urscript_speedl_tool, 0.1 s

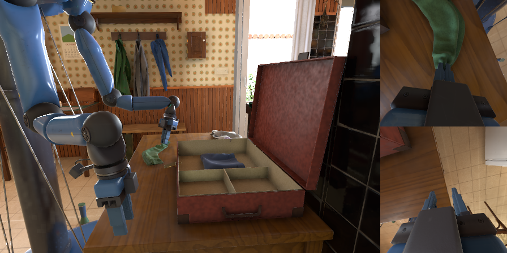R -161 329 418, 9 100 0, 0 0 -100, 40. L -149 357 1093, -22 92 -33, -83 0 56, 5. Base. Camera 388, -1 24 97, 100 2 0

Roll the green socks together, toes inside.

speedl(in_tool([0.000, 0.000, 0.000, 0.00, 0.00, 0.00]), a=5) # right
rq_move(146) # right
speedl(in_tool([0.026, -0.001, -0.008, 0.03, -0.57, -0.06]), a=5) # left
rq_move(248) # left
set_base([0.000, 0.000, 0.00])
